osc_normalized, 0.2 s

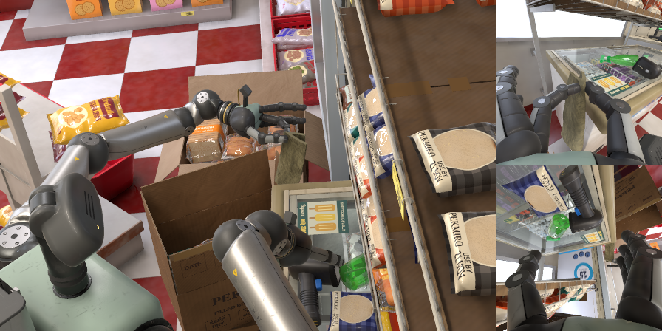R 413 -217 1007, 57 23 -79, -38 93 -1, 122, tips 0 -71 145, 23 69 147, 0 69 147, -23 69 147. L 761 152 921, 19 -98 -10, -98 -19 1, 2, tips 0 15 147, 23 -90 138, 0 -4 142, -23 -94 135. Camera -380 -1018 2109, 52 60 -61, 69 -71 -11

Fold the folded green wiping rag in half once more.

[0.000, 0.000, 0.000, 0.000, 0.000, 0.000, -0.93, 0.000, 0.000, 0.000, 0.000, 0.000, 0.000, 0.000, 0.000, 0.000, 0.000, 0.000, 0.000, -0.005, -0.006, -0.138, 0.008, -0.001, -0.032, 1.00, 0.000, 0.000, 0.000, 0.000, -0.009, -0.005, 0.000, 0.000, 0.000, 0.000, -0.010, -0.005]
